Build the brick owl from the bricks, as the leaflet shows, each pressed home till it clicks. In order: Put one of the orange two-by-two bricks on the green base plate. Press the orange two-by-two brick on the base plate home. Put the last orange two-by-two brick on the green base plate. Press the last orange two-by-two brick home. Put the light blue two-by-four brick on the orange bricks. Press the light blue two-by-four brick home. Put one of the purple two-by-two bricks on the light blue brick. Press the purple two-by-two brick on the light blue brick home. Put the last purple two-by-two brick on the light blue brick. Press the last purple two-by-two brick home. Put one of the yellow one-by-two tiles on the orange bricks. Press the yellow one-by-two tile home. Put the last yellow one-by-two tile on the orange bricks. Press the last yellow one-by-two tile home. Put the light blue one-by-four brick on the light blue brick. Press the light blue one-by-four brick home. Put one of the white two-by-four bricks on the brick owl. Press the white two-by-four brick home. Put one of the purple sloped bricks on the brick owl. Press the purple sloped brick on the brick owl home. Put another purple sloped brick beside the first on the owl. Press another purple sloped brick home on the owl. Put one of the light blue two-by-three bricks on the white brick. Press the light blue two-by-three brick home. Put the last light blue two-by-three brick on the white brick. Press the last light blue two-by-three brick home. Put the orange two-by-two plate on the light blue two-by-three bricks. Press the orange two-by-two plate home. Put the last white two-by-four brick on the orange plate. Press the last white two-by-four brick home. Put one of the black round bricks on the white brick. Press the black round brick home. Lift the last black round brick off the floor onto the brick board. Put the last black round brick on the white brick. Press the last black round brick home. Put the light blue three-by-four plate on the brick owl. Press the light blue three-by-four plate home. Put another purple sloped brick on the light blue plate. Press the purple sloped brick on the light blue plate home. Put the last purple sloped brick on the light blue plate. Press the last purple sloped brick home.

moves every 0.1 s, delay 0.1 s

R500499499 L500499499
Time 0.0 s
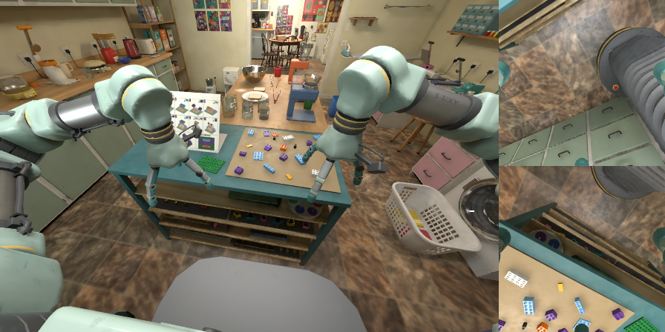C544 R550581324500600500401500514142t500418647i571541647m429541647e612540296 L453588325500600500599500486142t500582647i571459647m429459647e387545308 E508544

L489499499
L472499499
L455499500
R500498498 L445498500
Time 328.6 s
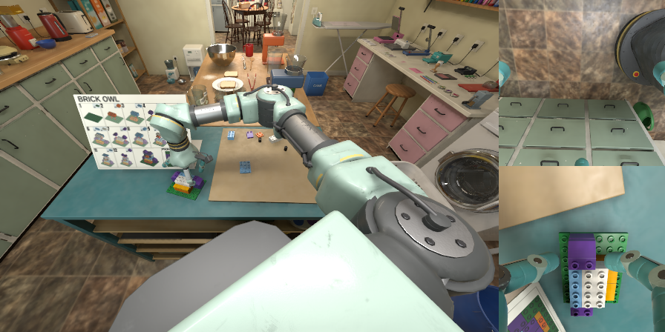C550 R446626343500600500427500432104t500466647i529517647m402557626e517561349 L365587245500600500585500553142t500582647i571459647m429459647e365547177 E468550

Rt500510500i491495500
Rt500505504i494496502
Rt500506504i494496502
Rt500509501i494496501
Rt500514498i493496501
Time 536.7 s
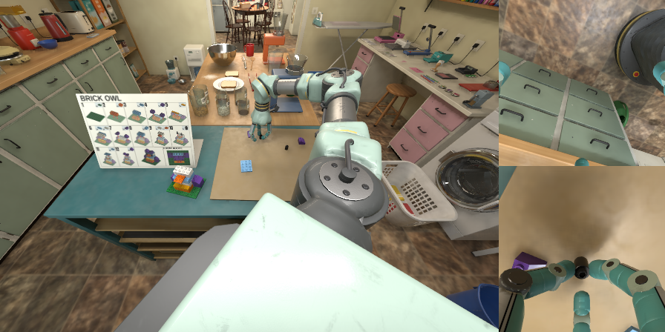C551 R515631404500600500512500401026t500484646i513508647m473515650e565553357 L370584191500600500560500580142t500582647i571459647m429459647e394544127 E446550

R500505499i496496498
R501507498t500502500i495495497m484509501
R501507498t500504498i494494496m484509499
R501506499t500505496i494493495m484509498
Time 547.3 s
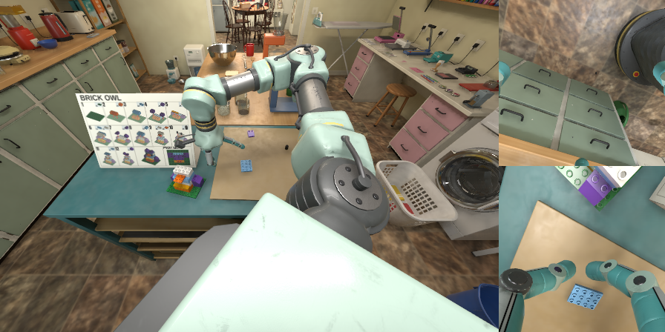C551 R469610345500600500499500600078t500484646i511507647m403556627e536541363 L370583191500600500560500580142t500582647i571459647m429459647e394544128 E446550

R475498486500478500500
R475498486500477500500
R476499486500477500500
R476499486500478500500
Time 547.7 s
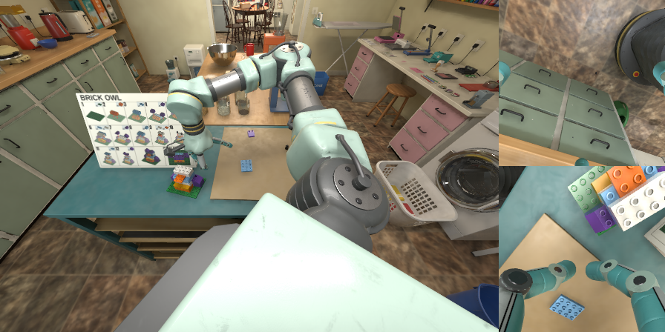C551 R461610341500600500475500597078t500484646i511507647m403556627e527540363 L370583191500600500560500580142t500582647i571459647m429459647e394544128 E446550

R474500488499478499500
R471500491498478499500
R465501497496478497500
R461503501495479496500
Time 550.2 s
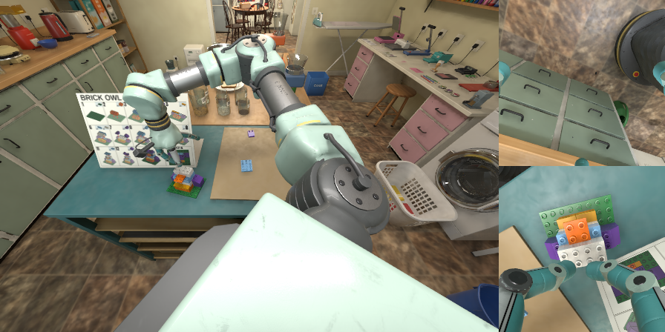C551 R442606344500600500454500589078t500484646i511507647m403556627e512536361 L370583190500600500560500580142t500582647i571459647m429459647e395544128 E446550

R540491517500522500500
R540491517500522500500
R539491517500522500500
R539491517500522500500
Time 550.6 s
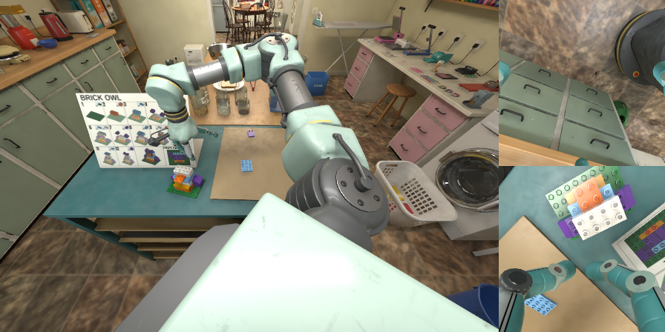C551 R454604349500600500476500597078t500484646i511507647m403556627e525536362 L370583190500600500560500580142t500582647i571459647m429459647e394544127 E446550

R539493519500522500500
R539494522500522500500
R539496526500522500500
R539497529500522499500
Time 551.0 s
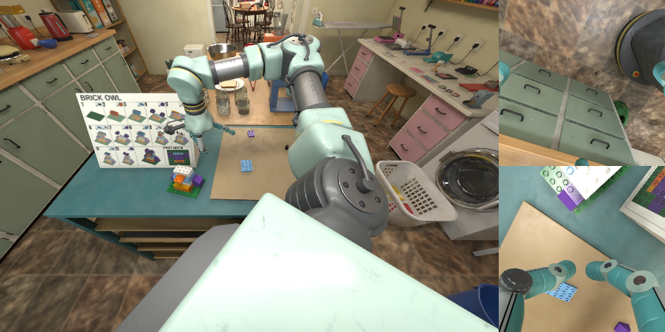C551 R466602356499600500500500600078t500484646i511507647m403556627e538537362 L370583190500600500560500580142t500582647i571459647m429459647e394544128 E446550

R538498531500522499500
R538498531500522500500
R538499531500522500500
R539499531500522500500
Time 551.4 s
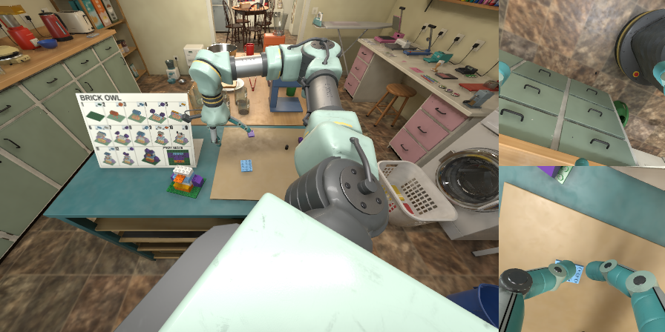C551 R478601365500600500524500597078t500484646i511507647m403556627e550539361 L370583191500600500560500580142t500582647i571459647m429459647e394544128 E446550

R539499530500522500500
R538499530500522500500
R535499527500520500500
R532499524500518500500
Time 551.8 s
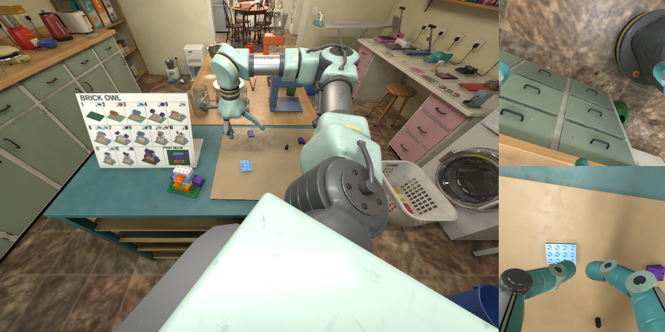C551 R490602375499600500546500589078t500484646i511507647m403556627e560542358 L370583191500600500560500580142t500582647i571459647m429459647e394544128 E446550

R526499520500515499500
R521499517501512499500
R514499511500508500500
hold
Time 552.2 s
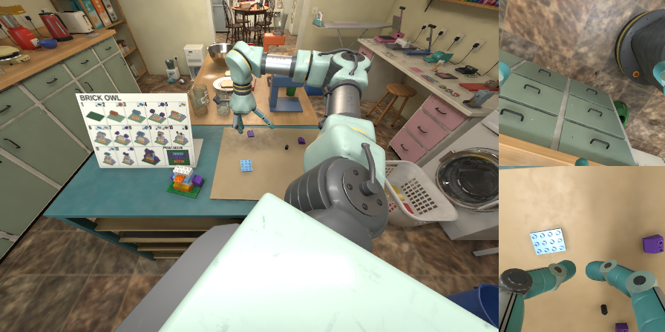C551 R498602381500600500560500580078t500484646i511507647m403556627e564544357 L370583191500600500560500580142t500582647i571459647m429459647e394544128 E446550

R503499501500502500500
hold
R501499499
hold
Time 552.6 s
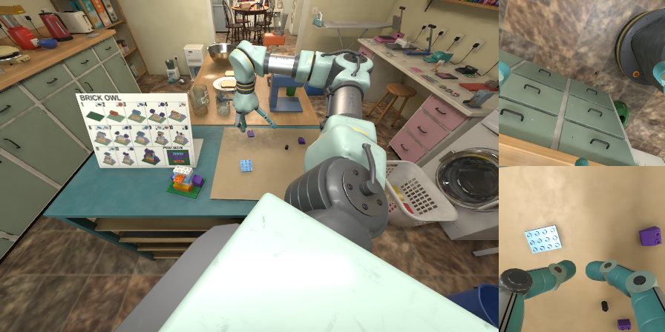C551 R499602382500600500562500578078t500484646i511507647m403556627e565544356 L370583191500600500560500580142t500582647i571459647m429459647e394544128 E446550

Ri501500500
Rt500491503i509505503m503498503
R501498499t500474506i528516506m511493510
Rt500450504i538522505m520488516
Rt500450499i539523500m522487515
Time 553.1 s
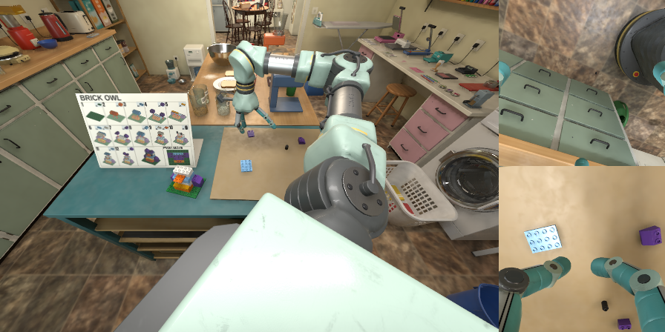C551 R499602382500600500562500578098t500466652i528516652m410552634e565544356 L370583191500600500560500580142t500582647i571459647m429459647e394544128 E446550

Ri536521494m516491510
Rt500482495
Rt500490496
Rt500493497i504502498
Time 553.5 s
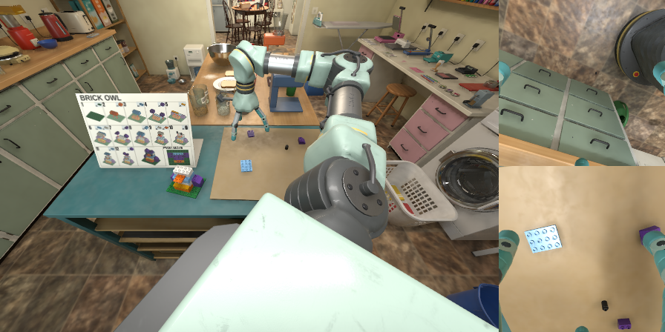C551 R499602382500600500562500578142t500421648i569540648m428542646e565544356 L370583191500600500560500580142t500582647i571459647m429459647e394544128 E446550

R502499500t500504499i498498499m505497500
R507501501t500514500i490494499m511494500
R515503502m510494500
R524505503t500509500i491495500m510494500
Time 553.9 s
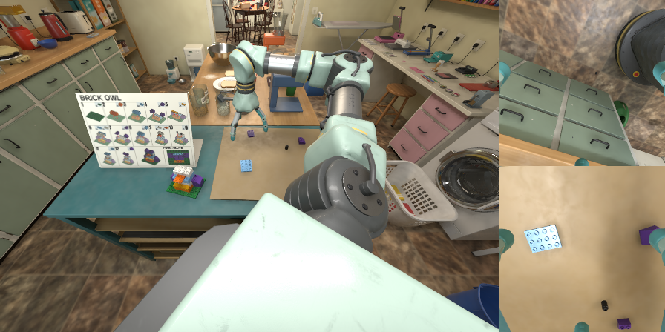C551 R500602382500600500562500578129t500428647i563536647m437536647e566545356 L370583191500600500560500580142t500582647i571459647m429459647e394544128 E446550

R532506504t500506500i490494500m510494500
R541508506i489494500m510494500
R547510508t500505500i490494500m510494500
R552512509t500506500i490494500m510494500
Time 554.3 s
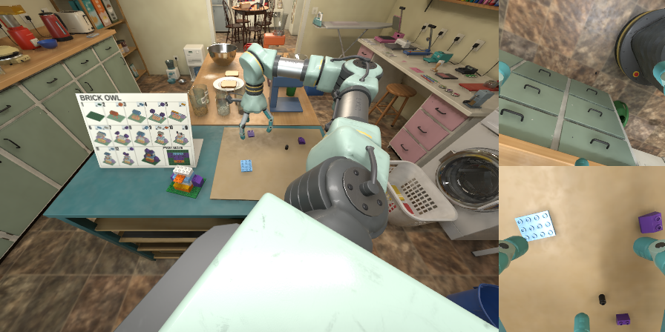C551 R510604384500600500562500578105t500436647i551529647m449529647e574548352 L370583191500600500560500580142t500582647i571459647m429459647e394544127 E446550

R554513510t500508500i490494500m510494500
R556513509t500509500i490494498m510494497
R556513509t500509500i490494494m510494493e530519477
R556513508t500509500i490494490m511494489
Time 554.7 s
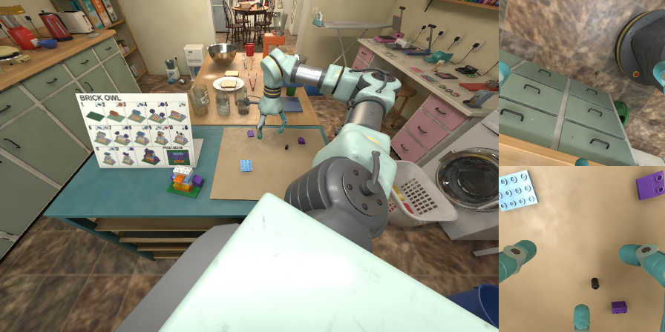C551 R526609387500600500562501578079t500446647i539522645m462522645e585554345 L369583191500600500560500580142t500582647i571459647m429459647e394544128 E446550

R555514508t500508499i489494488m511494489
R549520507t500511493i490495492m510494493
R540526506t500512490i491495496m509495497
R526532503t500513488i492495499m505497499
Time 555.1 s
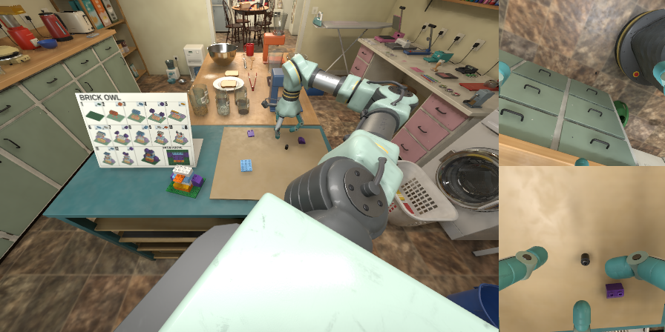C551 R543614390499600500562501578050t500459643i525515633m475514633e592558338 L369583191500600500560500580142t500582647i571459647m429459647e394544128 E446550

R514533501t500511492i495497500m505497500e504509495
R505530500t500508496i496498500m504498500
R501524499t500506499
R500515499t500505500i498499500
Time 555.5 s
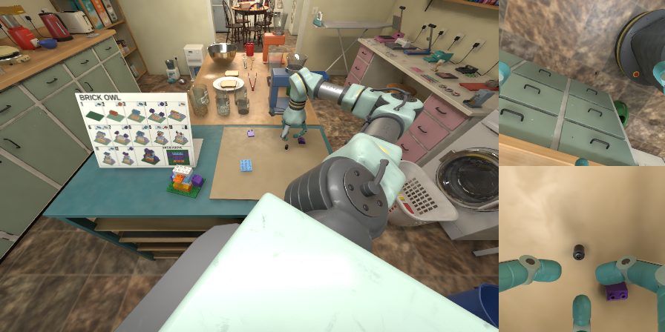C551 R547624391500600499562500578031t500473633i519511633m481511633e593560337 L369583191500600500560500580142t500582647i571459647m429459647e393544128 E446550

R501507499t500505500
Rt500503499i499499499m501499499
Rt500505498i495497497m506497497
Rt500501499i498499499m502499499
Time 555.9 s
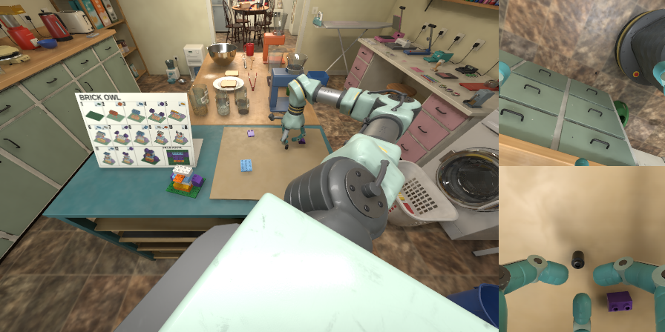C551 R547627391500600500562500578025t500478632i517510632m483510632e593560337 L369583191500600500560500580142t500582647i571459647m429459647e394544128 E446550

R500499499t500503499i495497498m505497498
Rt500500501i503501501m497501501
Rm497502502
hold
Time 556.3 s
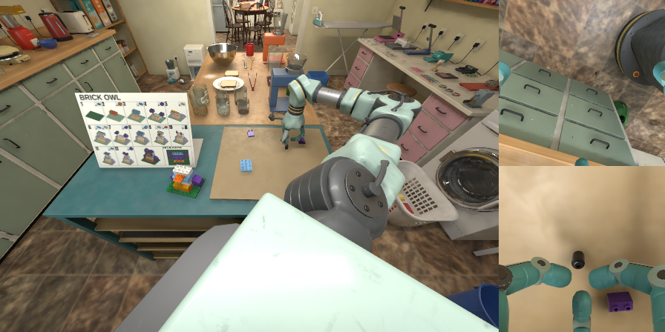C551 R547627391500600500562500578021t500480632i516509631m484509632e593560337 L369583191500600500560500580142t500582647i571459647m429459647e393544128 E446550

hold
Ri500501501
R500498498
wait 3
R500505497
R500512496
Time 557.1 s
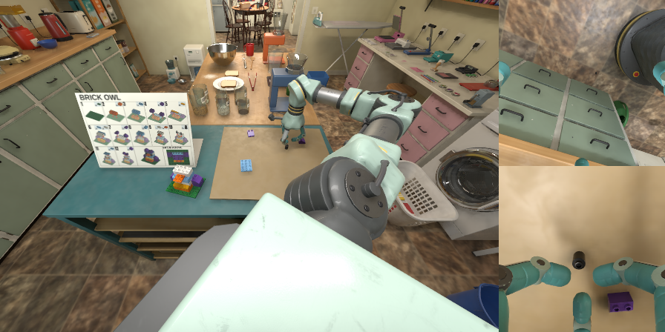C551 R547627390500600500562500578024t500480632i517510633m483510633e593560337 L369583191500600500560500580142t500582647i571459647m429459647e394544128 E446550

R500516496
R500516497
R501513498
R501510499
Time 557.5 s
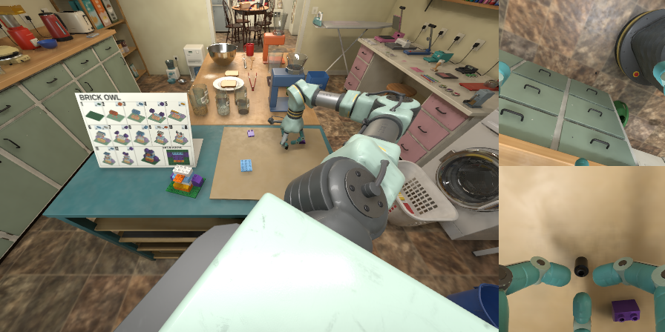C551 R547632390500600500562500578024t500480632i517510633m483510633e593561338 L369583191500600500560500580142t500582647i571459647m429459647e393544128 E446550

R501506499
hold
hold
hold
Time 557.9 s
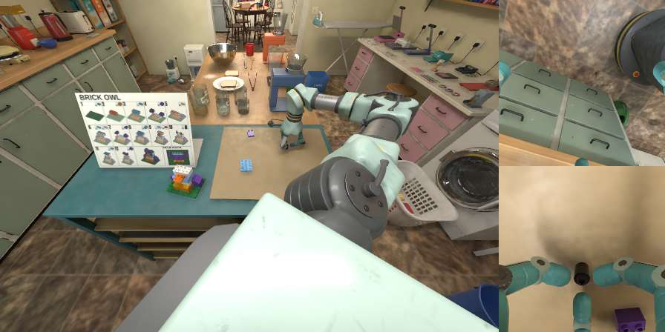C551 R547634390500600500562500578024t500480632i517510633m483510633e592561338 L369583191500600500560500580142t500582647i571459647m429459647e394544128 E446550

R500499499
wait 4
R501499499
hold
hold
hold
Rt500504500i496498500m504498500
R500499499t500505500i496497500m504497500
Rt500505500i496497500m504497500
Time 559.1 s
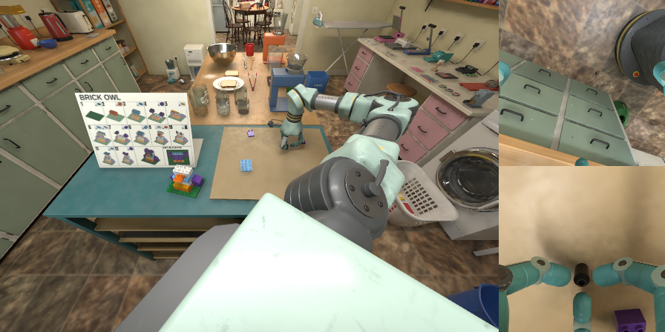C551 R547635390500600500562500578020t500482632i515509633m485509633e592561338 L369583191500600500560500580142t500582647i571459647m429459647e394544128 E446550

Rt500504500i496497500m504497500
Rt500504500i495497500m505497500
Rt500504500i495497500m505497500
Rt500500499i499499499m501499499
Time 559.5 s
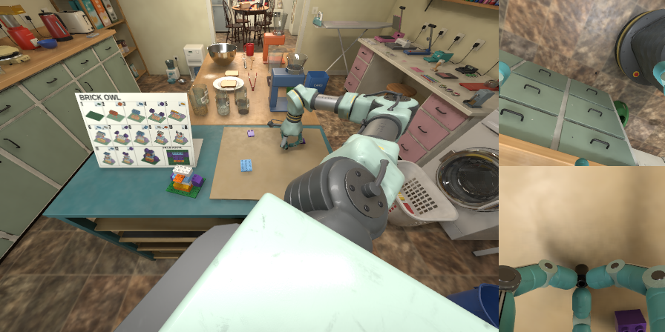C551 R547635390500600500562500578010t500487633i511506633m489506634e592561338 L369583191500600500560500580142t500582647i571459647m429459647e394544128 E446550

Rt500502497i496498496m504498496
Rt500503497i495497495m505497495
Ri495498496
Ri495498497
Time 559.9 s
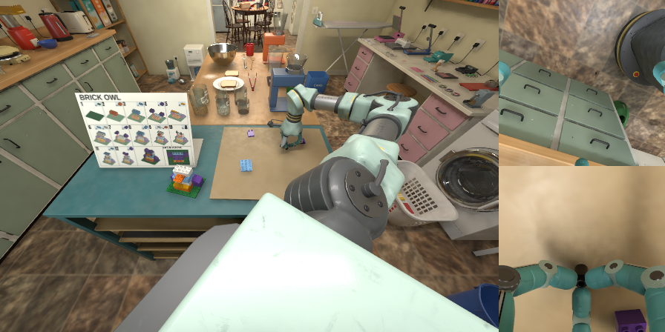C551 R547635390500600500562500578010t500486632i511506633m489506633e592561338 L369583191500600500560500580142t500582647i571459647m429459647e393544128 E446550

Rm505498497
hold
hold
R501496499
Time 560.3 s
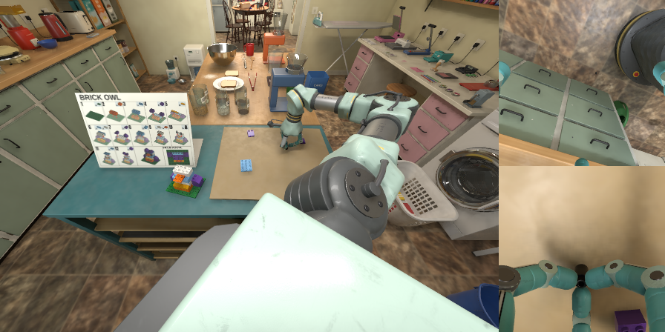C551 R547635390500600500562500578010t500487632i511506633m489506633e592561338 L369583191500600500560500580142t500582647i571459647m429459647e394544128 E446550

R501493499
R501491499
R500489499
R500488499
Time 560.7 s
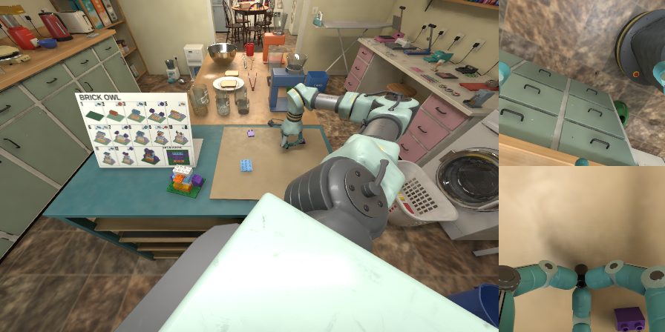C551 R547633390500600500562500578010t500487632i511506633m489506633e593560337 L369583191500600500560500580142t500582647i571459647m429459647e394544128 E446550

R500488499
R501490499
hold
hold
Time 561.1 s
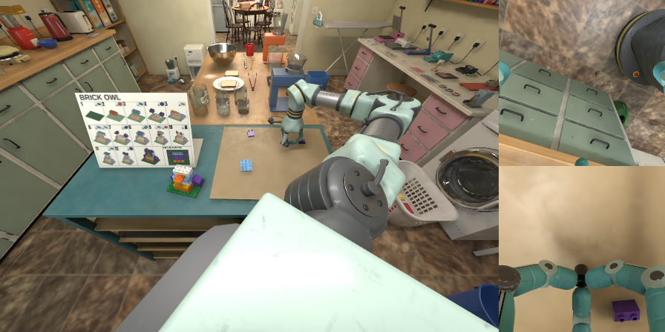C551 R547630390500600500562500578010t500487632i511506633m489506633e593560337 L369583191500600500560500580142t500582647i571459647m429459647e394544128 E446550

R500498499
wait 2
R496493497
R491487495
R485479492501499500500
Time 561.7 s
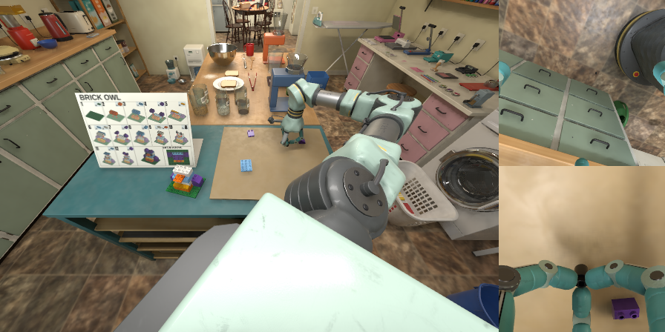C551 R546629389500600500562500578010t500487632i511506633m489506633e593560337 L369583191500600500560500580142t500582647i571459647m429459647e394544128 E446550

R481473489
R475466487500498500500
R470460485
R465459482500498500500
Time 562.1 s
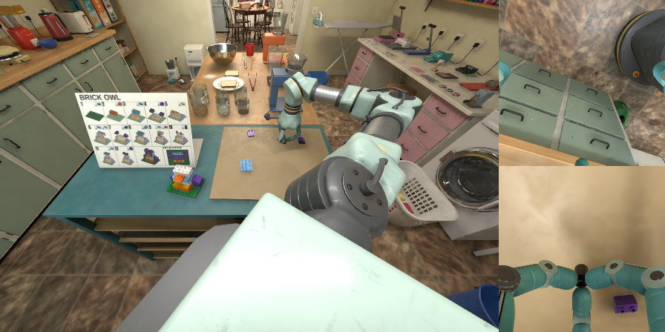C551 R540621386500600500561500579010t500487632i511506633m489506633e592558339 L369583191500600500560500580142t500582647i571459647m429459647e393544128 E446550

R461463480500498500500
R457474477500498500500
R453484475
R450492474500498500500
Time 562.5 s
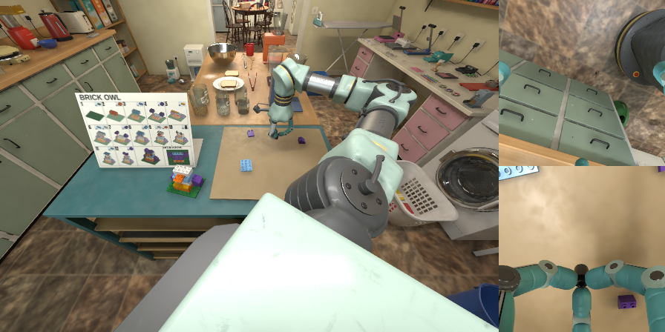C551 R528611381500600501560500580010t500487632i511506633m489506633e586554344 L369583191500600500560500580142t500582647i571459647m429459647e394544128 E446550

R449496473
R448498473500498500500
R448499473499498500500e461482523
R448499473
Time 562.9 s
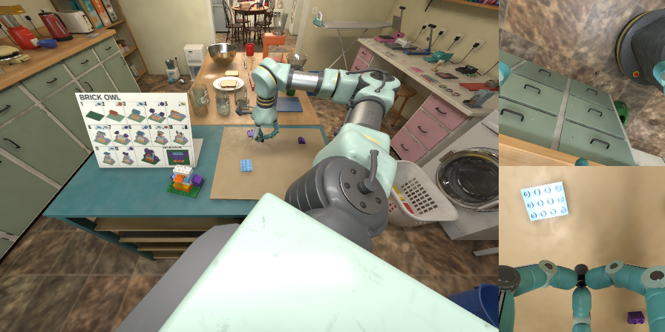C551 R511610373500600501558499581010t500487632i511506633m489506633e576550351 L369583191500600500560500580142t500582647i571459647m429459647e394544128 E446550

R448498473499498500500e455479521
R448499472500498501500
R448499473
R447499474500498501500
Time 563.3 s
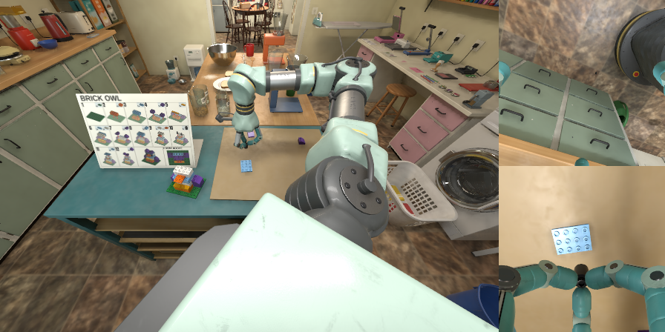C551 R495611365501600500556499583010t500487632i511506633m489506633e562545357 L370584191500600500560500580142t500582647i571459647m429459647e394545128 E446550

R447499475500498500500
R446499477500498500500
R447498477500498500500i496497497m504497497
R446498477
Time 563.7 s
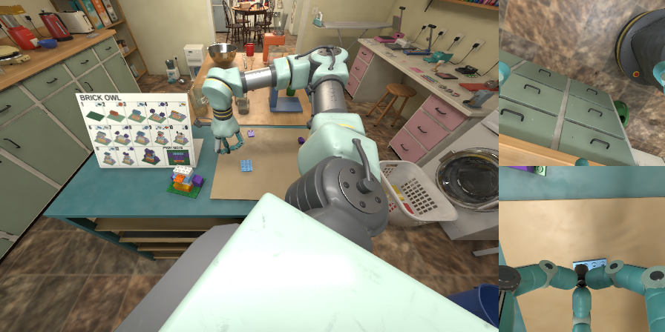C551 R478610358501600501555499584010t500487632i511506633m489506633e545541362 L370583191500600500560500580142t500582647i571459647m429459647e394544128 E446550

R446499476500498501500
R446500476
R446500476500498501500
R447499476
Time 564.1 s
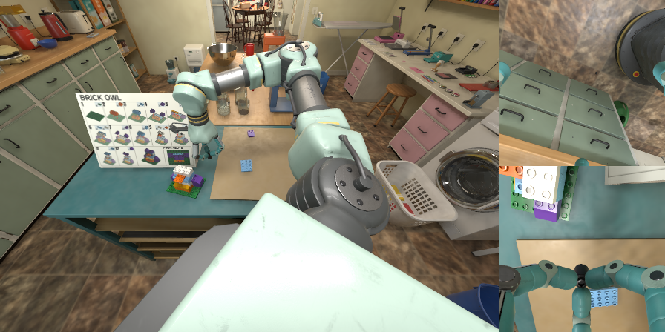C551 R461610351501600501553499585010t500487632i511506633m489506633e526539363 L370583190500600500560500580142t500582647i571459647m429459647e394544128 E446550

R447498476500498500500
R448499477500498500500
R449499478500498501500
R456504481500498501500
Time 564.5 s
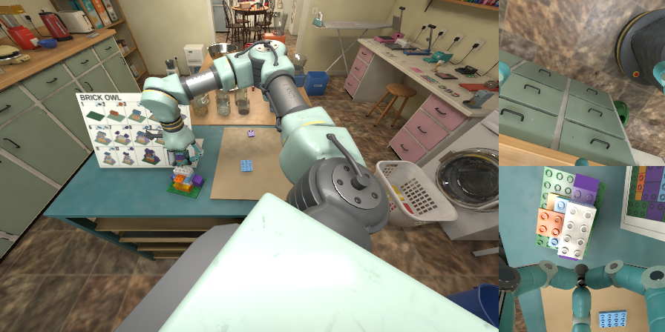C551 R444610344501600501551499586010t500487632i511506633m489506633e508539360 L370583190500600500560500580142t500582647i571459647m429459647e394544127 E446550

R465509484
R478514490
R489517494
R497513498
